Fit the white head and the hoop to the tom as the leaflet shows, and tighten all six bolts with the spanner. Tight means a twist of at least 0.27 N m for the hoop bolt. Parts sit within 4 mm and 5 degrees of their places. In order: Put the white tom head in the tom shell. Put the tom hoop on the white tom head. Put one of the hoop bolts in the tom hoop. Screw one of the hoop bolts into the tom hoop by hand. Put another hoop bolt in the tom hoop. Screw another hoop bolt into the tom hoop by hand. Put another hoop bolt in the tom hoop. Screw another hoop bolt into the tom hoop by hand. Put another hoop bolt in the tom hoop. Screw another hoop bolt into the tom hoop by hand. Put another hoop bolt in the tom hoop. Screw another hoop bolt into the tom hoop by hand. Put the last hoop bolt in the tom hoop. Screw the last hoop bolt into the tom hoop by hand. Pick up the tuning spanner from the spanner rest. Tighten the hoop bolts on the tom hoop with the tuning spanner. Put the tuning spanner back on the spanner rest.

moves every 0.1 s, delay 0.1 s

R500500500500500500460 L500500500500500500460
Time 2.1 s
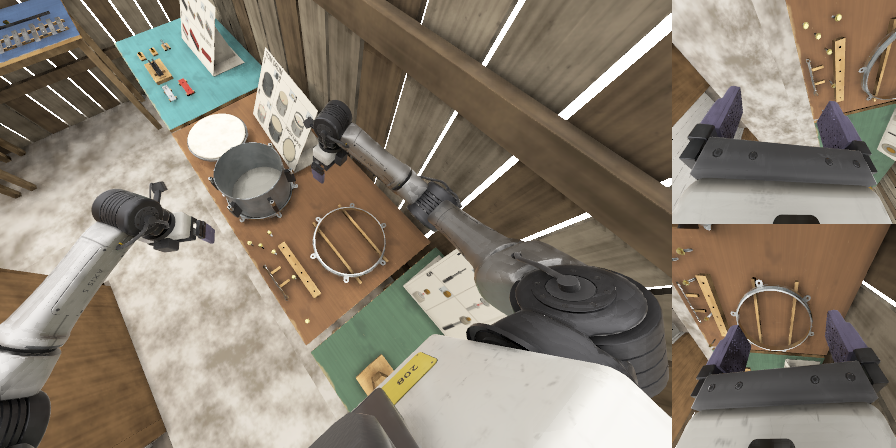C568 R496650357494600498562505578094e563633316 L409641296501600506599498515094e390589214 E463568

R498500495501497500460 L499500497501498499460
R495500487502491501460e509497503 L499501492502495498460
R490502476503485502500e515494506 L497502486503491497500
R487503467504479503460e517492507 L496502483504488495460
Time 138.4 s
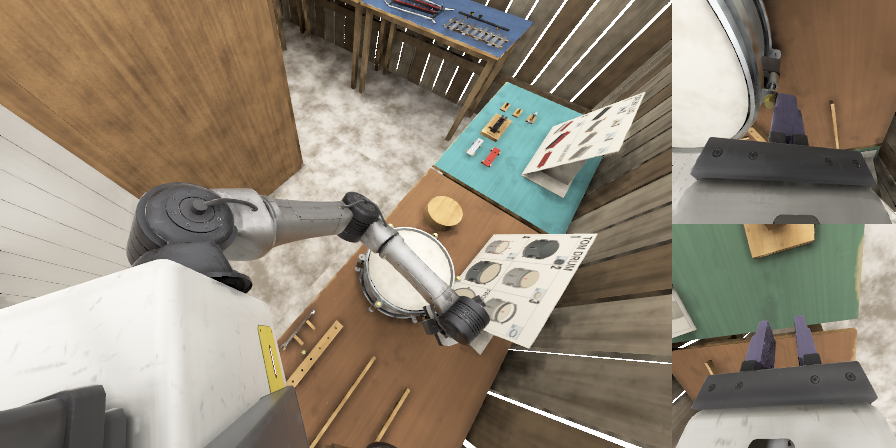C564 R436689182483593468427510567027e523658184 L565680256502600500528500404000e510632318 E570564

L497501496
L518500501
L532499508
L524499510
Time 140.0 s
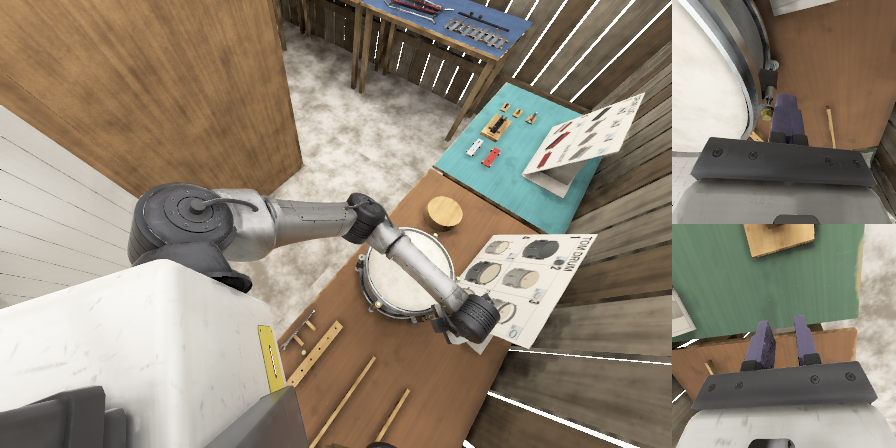C564 R436689182484593468427510567027e523658184 L571680258501600501528501404000e513630316 E570564

L482501497
L477501496
L477501496
L486501495
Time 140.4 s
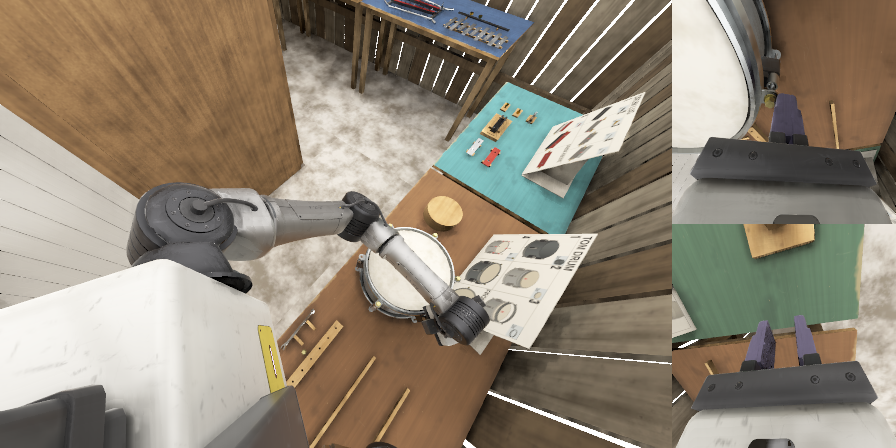C564 R436689182484593468427510567027e523658184 L565680256502600500528500404000e510632318 E570564

L497501496
L517500501
L531499508
L524499510
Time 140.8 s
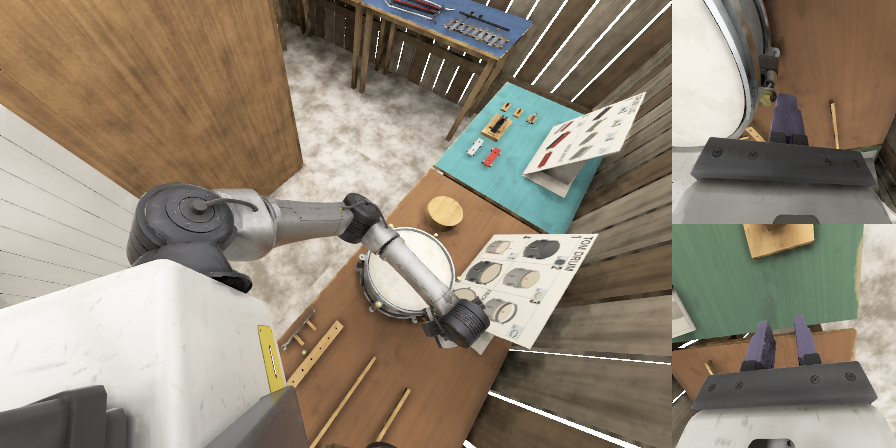C564 R436689182483593468427510567027e523658184 L567680256501600501528501404000e511632317 E570564

L506500507
L489501501e492506504
L481501497
L476501496
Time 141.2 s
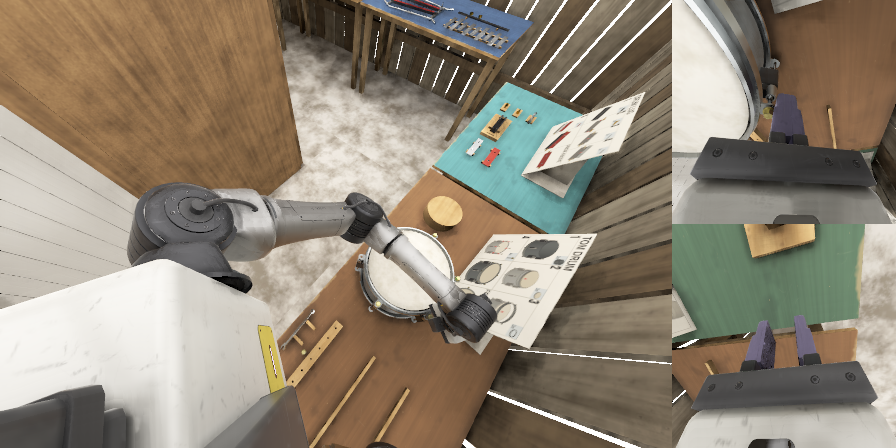C564 R436689182484593468427510567027e523658184 L569680258501600500528500404000e512631316 E570564

L478500496
L486500495
L498500496
L517500502
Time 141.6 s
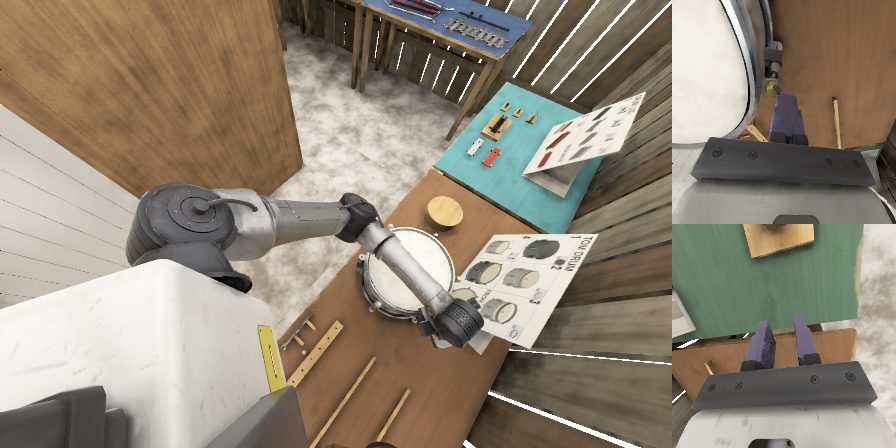C564 R436689182483593468427510567027e523658184 L562680256501600501528500404000e509634318 E570564

L531499508
L523499510
L506500507
L490501502
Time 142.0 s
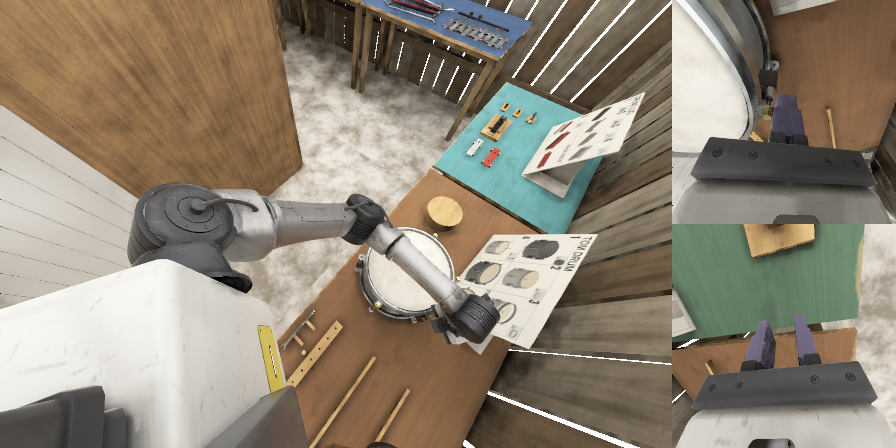C564 R436689182484593468427510567027e523658184 L571680258501600501528501404000e513631315 E570564

L481501498
L476501496
L477500496
L485500496
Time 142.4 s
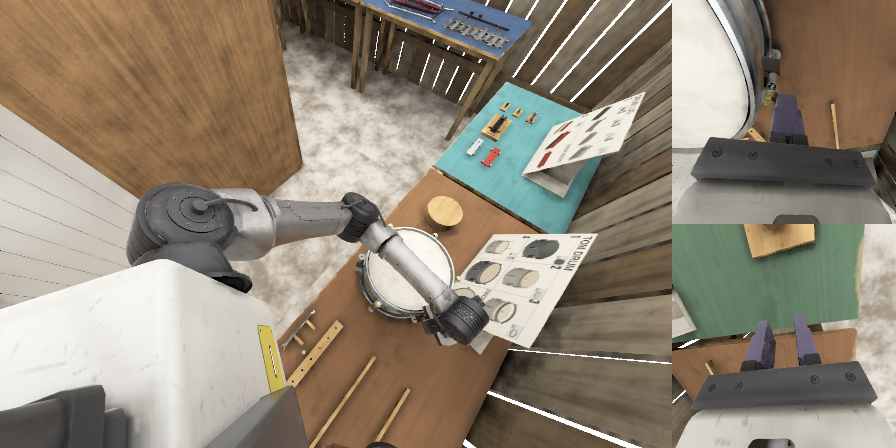C564 R436689182484593468427510567027e523658184 L564680256502600500528500404000e510633318 E570564

L497501496
L518501500
L532501506
L524500510
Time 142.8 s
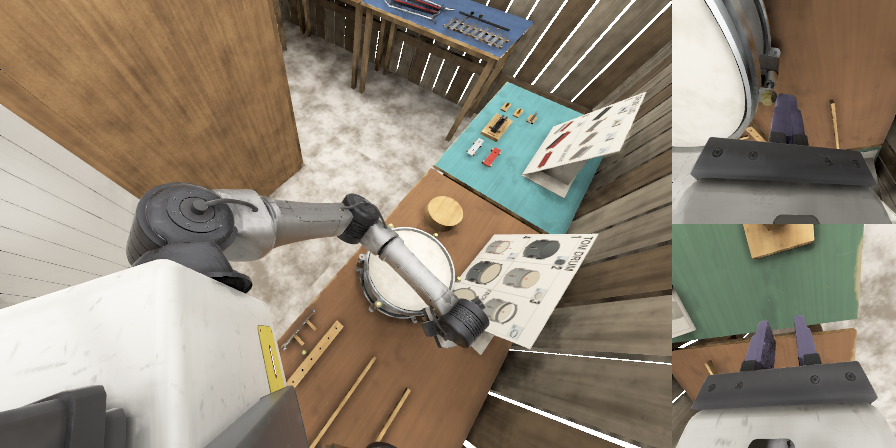C564 R436689182483593468427510567027e523658184 L567680256501600501528501404000e510633317 E570564

L506500507
L490500502
L482500498
L484501498
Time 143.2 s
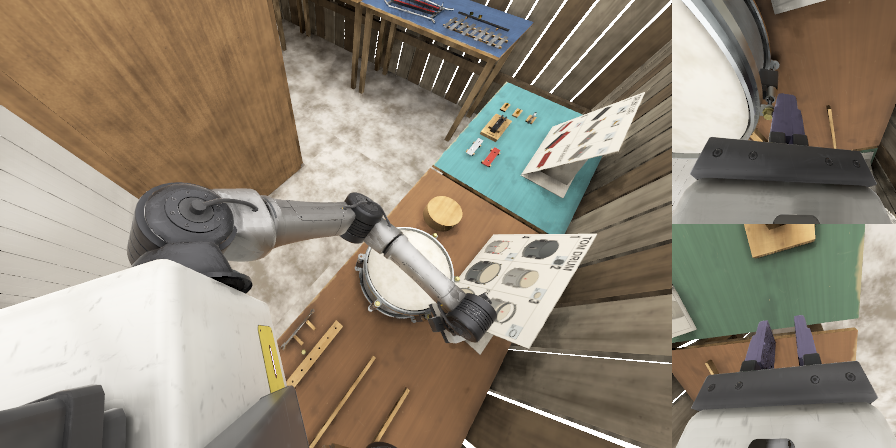C564 R436689182484593468427510567027e523658184 L569680258502600500528500404000e512631316 E570564

hold
hold
hold
L499493497
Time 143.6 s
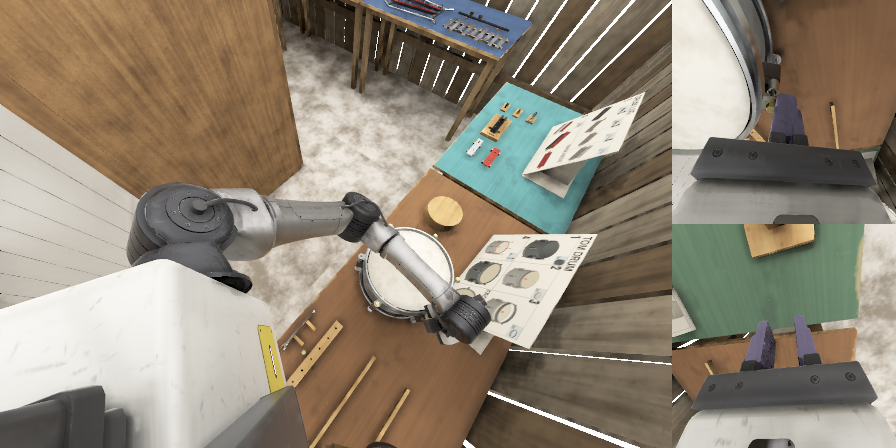C564 R436689182484593468427510567027e523658184 L567680258501600501528500404000e510632317 E570564

L499483493500501500500
L493476493500503497500
L482477493499506494527
L465488492498510490500
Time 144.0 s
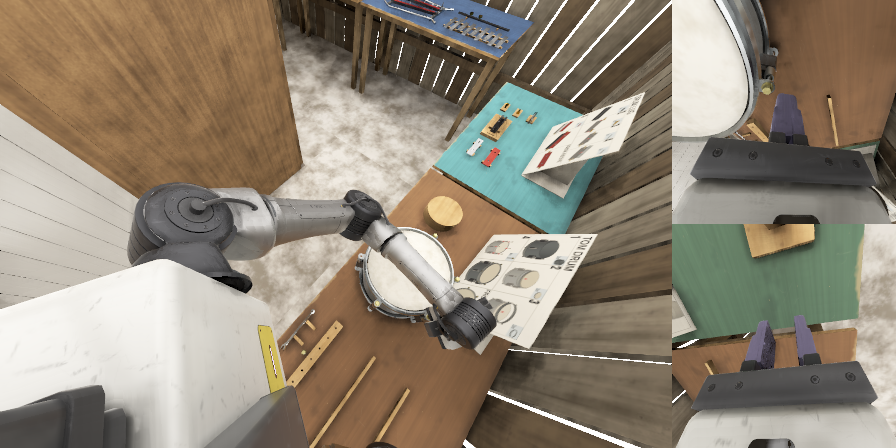C564 R436689182484593468427510567027e523658184 L564672255504600501525500403000e512631318 E570564

L452499489497514486500
L442505488497517485500
L439505487498518486500
L437506487499519492500
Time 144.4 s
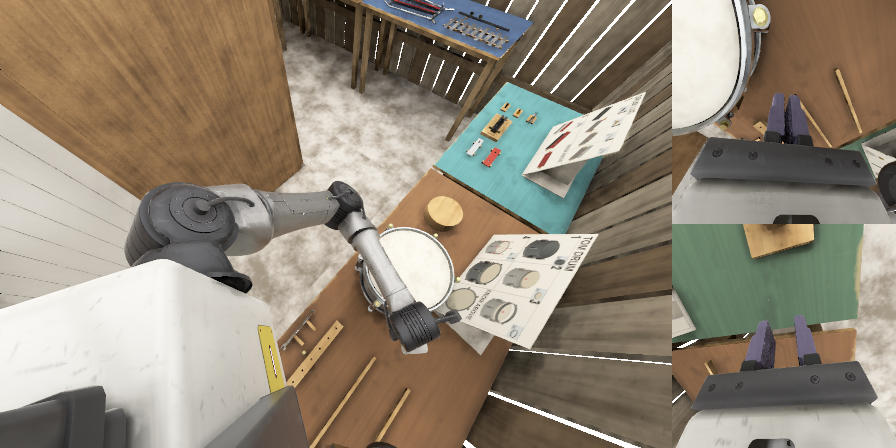C564 R436689182483593468427510567027e523658184 L543671251524597494503493400009e501634327 E570564

L437509487502519500500
L438517488505519508500
L438525489507519512500
L439530490507519512500
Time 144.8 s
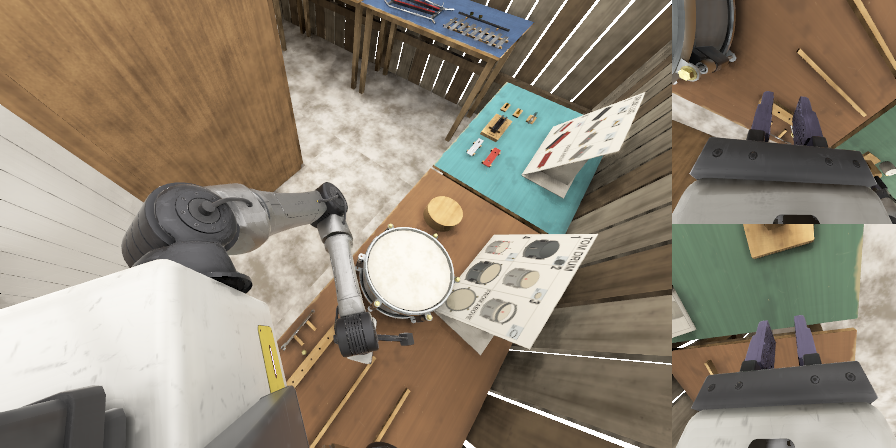C564 R436689182483593468427510567027e523658184 L515677245519598491474496403027e491639330 E570564

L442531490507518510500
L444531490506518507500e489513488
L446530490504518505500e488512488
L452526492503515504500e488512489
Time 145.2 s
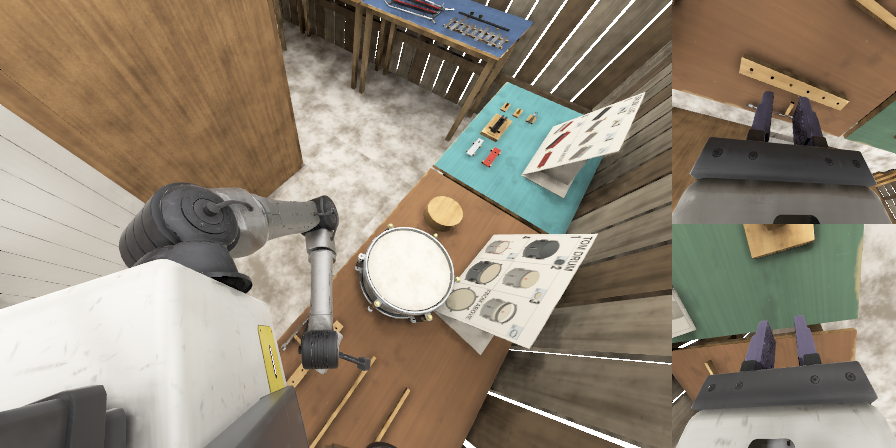C564 R436689182483593468427510567027e523658184 L490690241506600497449500414027e485645325 E570564

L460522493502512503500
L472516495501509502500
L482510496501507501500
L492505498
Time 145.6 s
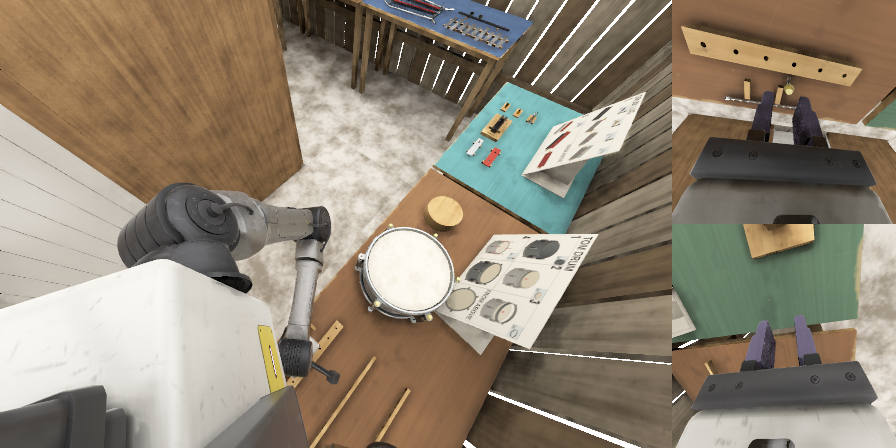C564 R436689182483593468427510567027e523658184 L475699238502600499435501424027e481650320 E570564

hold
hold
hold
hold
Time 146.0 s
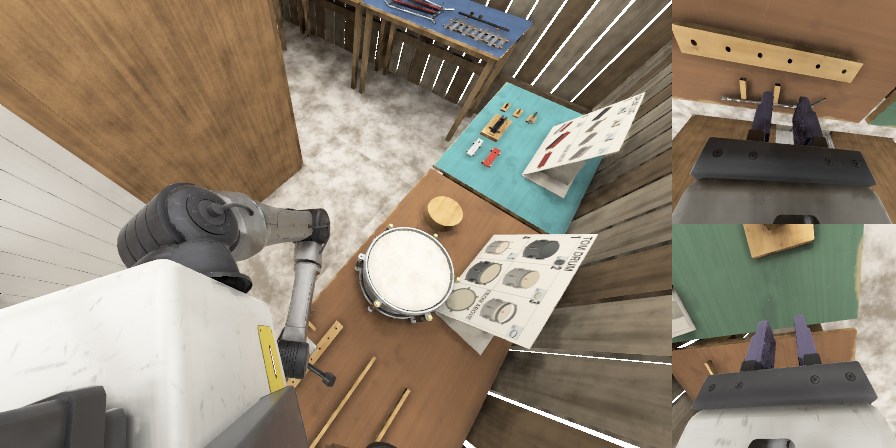C564 R436689182483593468427510567027e523658184 L473700238502600500434501425027e480650319 E570564

L504497505498506501495
L509494510497513501500
L514491515495521500500
L515489517493528500500
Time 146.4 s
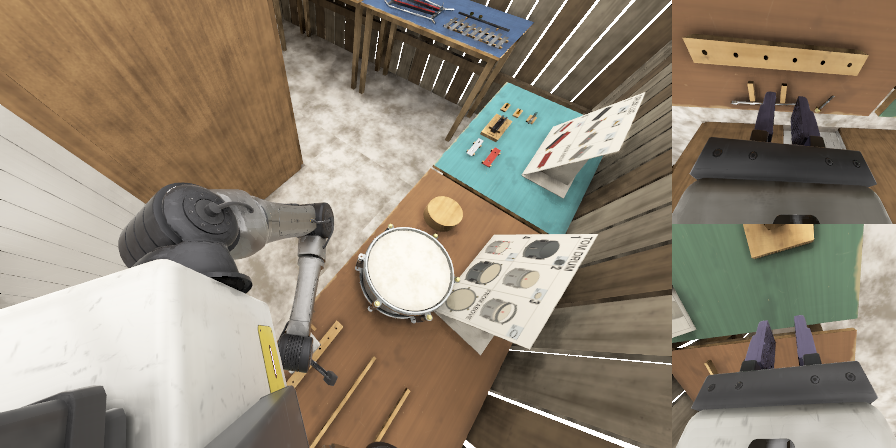C564 R436689182484593468427510567027e523658184 L476698241501600497424498435022e483648322 E570564

L514492521492534500500
L509496521490539499500e526462528
L499504518489542498500e510471526
L490511515489542497500e484487525
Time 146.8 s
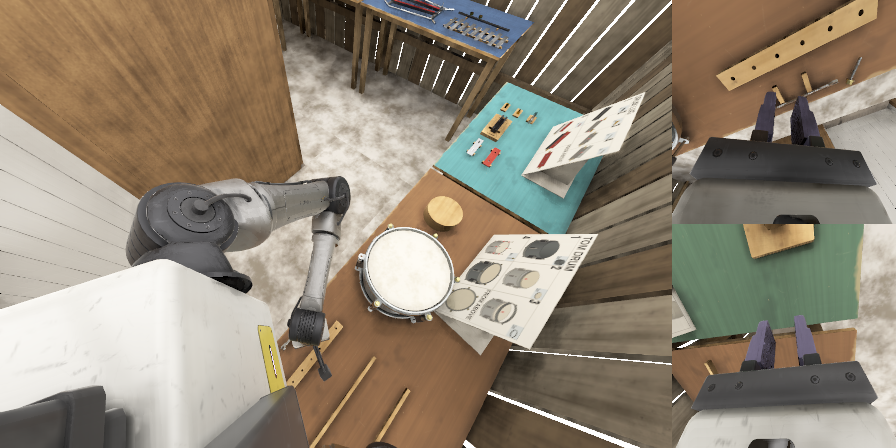C564 R436689182484593468427510567027e523658184 L481695250497599484402494484022e494634334 E570564

L480518511488541496500e466500522
L475522507488538496500e462506516
L476522505490532496500e467507510
L480518503492526496500e475506506
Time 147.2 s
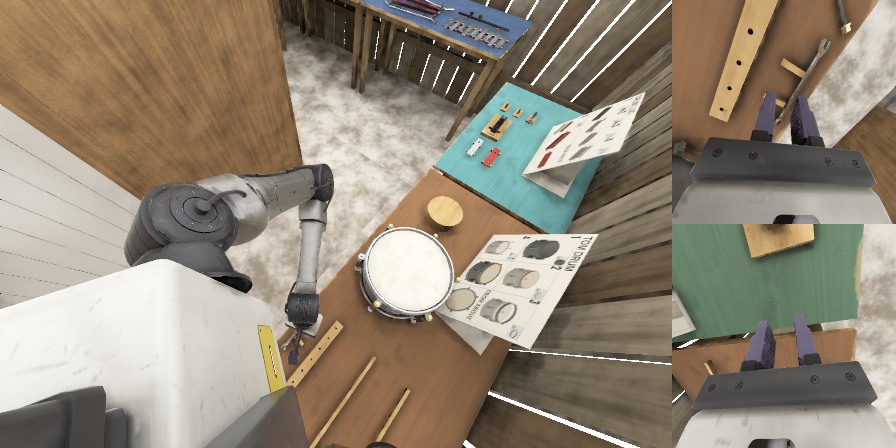C564 R436689182483593468427510567027e523658184 L472704254489595471409502542022e483632343 E570564

L486513502494518497500e481505503
L490509501496512498500e485504502
L495504501e491502501
hold
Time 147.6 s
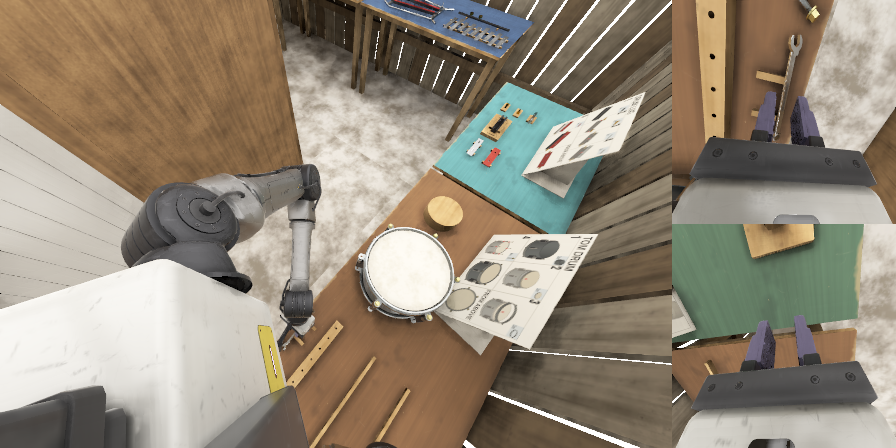C564 R436689182483593468427510567027e523658184 L467709255485593467422509562022e474634345 E570564

L500500500500500500500
hold
L499501500500500500497
L499507498
L498513496
